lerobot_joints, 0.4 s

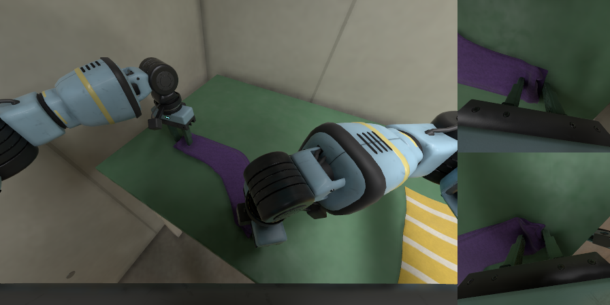R joints 113 24 -91 133 77 -93 9, 333 -60 834, 8 1 -100, -98 -15 -8, 37. L joints 115 27 -87 77 89 -87 25, 598 150 834, -3 -8 -100, 41 91 -8, 38. Torso joints 349. Base. Head 0 51. Camera 209 0 1244, 63 0 -78, 0 -100 0
{"right_j1.pos": 112.8, "right_j2.pos": 24.4, "right_j3.pos": -90.8, "right_j4.pos": 133.1, "right_j5.pos": 77.2, "right_j6.pos": -93.2, "right_j7.pos": 9.5, "right_grip.pos": 34, "left_j1.pos": 114.8, "left_j2.pos": 27.5, "left_j3.pos": -86.7, "left_j4.pos": 76.9, "left_j5.pos": 88.7, "left_j6.pos": -87.0, "left_j7.pos": 24.7, "left_grip.pos": 35, "t1.pos": 349.4, "forward.pos": 0.0, "left.pos": 0.0, "turn_left.pos": 0.0, "pan.pos": 0.1, "tilt.pos": 51.0}

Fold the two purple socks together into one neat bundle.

{"right_j1.pos": 112.8, "right_j2.pos": 24.6, "right_j3.pos": -90.7, "right_j4.pos": 130.8, "right_j5.pos": 76.9, "right_j6.pos": -92.6, "right_j7.pos": 7.1, "right_grip.pos": 14, "left_j1.pos": 114.4, "left_j2.pos": 26.6, "left_j3.pos": -86.5, "left_j4.pos": 77.6, "left_j5.pos": 88.7, "left_j6.pos": -86.8, "left_j7.pos": 26.2, "left_grip.pos": 12, "t1.pos": 349.2, "forward.pos": 0.2, "left.pos": 0.1, "turn_left.pos": 0.0, "pan.pos": 0.1, "tilt.pos": 51.0}
